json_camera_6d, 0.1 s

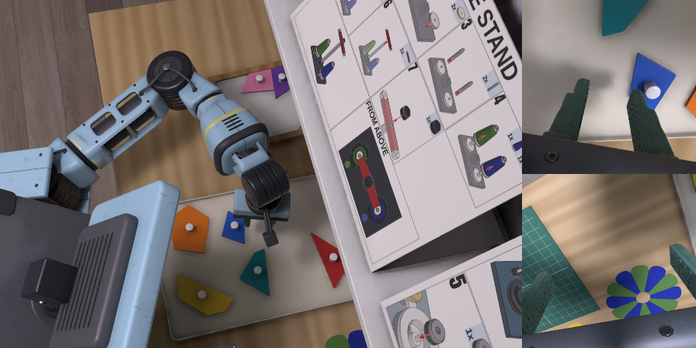R -56 357 1059, -6 41 91, -1 -91 41, 110. L -4 102 1417, -6 41 91, -100 -7 -3, 37. Base. Camera 1399, 6 -41 -91
{"right": {"position": [-0.056, 0.357, 1.059], "rotation": [-0.998, -0.012, -0.056, -0.012, -0.912, 0.410], "gripper": 0.110}, "left": {"position": [-0.004, 0.102, 1.417], "rotation": [-0.053, 0.910, -0.410, -0.997, -0.072, -0.031], "gripper": 0.037}, "base": [0.000, 0.000, 0.000]}

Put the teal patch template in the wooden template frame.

{"right": {"position": [-0.056, 0.357, 1.059], "rotation": [-0.998, -0.012, -0.056, -0.012, -0.912, 0.410], "gripper": 0.110}, "left": {"position": [-0.005, 0.147, 1.398], "rotation": [-0.095, 0.905, -0.416, -0.994, -0.111, -0.015], "gripper": 0.037}, "base": [0.000, 0.000, 0.000]}
